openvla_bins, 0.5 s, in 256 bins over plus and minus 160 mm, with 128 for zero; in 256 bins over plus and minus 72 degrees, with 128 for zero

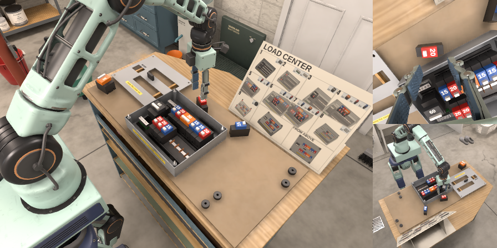R 50 -131 964, 0 67 75, 46 66 -59, 54. Base. Camera 774, -1 -66 -75

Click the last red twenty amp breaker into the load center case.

136 130 145 128 136 138 101 128 128 128
